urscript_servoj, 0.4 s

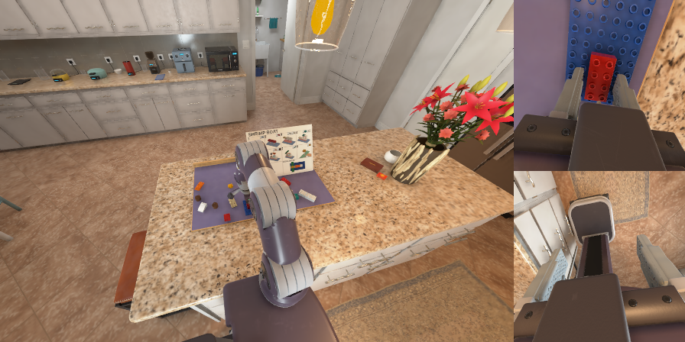R joints -15 1 6 125 0 48 15, 329 -114 1221, 0 0 -100, 0 -100 0, 94. L joints 95 43 30 82 22 28 -115, 65 607 969, 18 0 -98, -1 -100 0, 42. Torso joints 864. Base. Head 76 45. Camera -40 82 1743, 17 69 -71, 97 -24 0
servoj([-0.2639, 0.0117, 0.1094, 2.1849, 0.0004, 0.8362, 0.2635]) # right
rq_move(0) # right
servoj([1.6523, 0.7446, 0.5199, 1.4296, 0.3795, 0.4920, -2.0059]) # left
rq_move(142) # left
set_torso([0.864])
set_base([0.000, 0.000, 0.0000])
set_head([1.3272, 0.7809])

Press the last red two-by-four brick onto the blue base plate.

servoj([-0.2659, 0.0130, 0.1092, 2.1835, 0.0000, 0.8368, 0.2658]) # right
servoj([1.5010, 0.7222, 0.4321, 1.3975, 0.1809, 0.6148, -1.8832]) # left
rq_move(137) # left
set_base([0.000, 0.000, 0.0002])
